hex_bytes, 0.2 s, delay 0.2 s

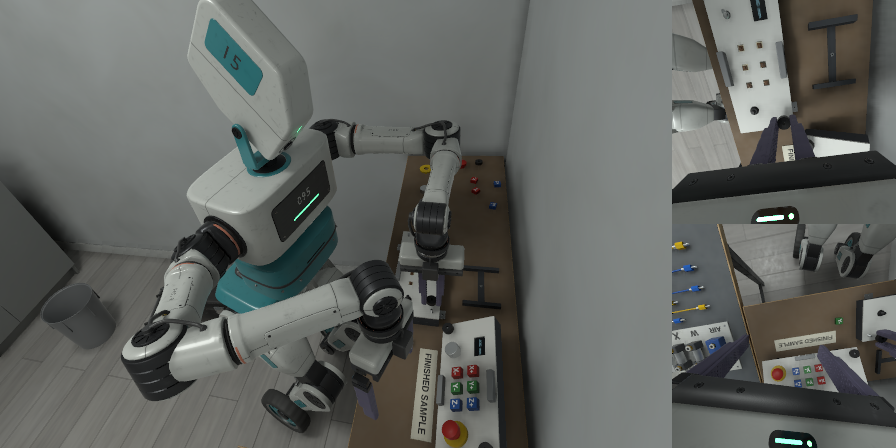R -14 698 348, 0 100 0, 53 0 85, 128. L 101 791 578, 0 100 1, 97 0 -24, 22. Base. Camera 868, -11 67 74, 99 16 0

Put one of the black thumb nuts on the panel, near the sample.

8008008008008008000007FA7FB802800800800E7B800800800
